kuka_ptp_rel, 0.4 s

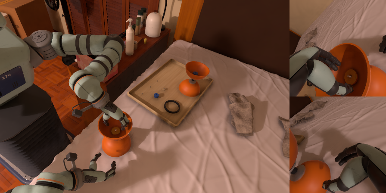R joints 79 42 -52 88 -113 48 -118, 633 41 53, -28 85 -46, 94 13 -33, 48, tips 13 9 105, 17 70 105, 3 70 105. L joints 104 60 -65 112 101 -120 132, 602 141 130, 0 0 -100, -94 -34 0, 45, tips 14 -9 104, 17 -68 106, 3 -64 106. Torso joints 80. Base. Camera 837 -127 687, -29 61 -74, 85 52 9

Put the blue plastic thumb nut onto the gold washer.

R: GRIP(48.0)
L: PTP_REL {A1 2.42, A2 0.54, A3 0.26, A4 -0.66, A5 2.98, A6 -1.21, A7 -0.21}
L: GRIP(38.1)
L: SET_thumb({thumb_x 0.0, thumb_y -1.3, thumb_z 0.0})
L: SET_index({index_x 0.3, index_y 1.5, index_z -0.9})
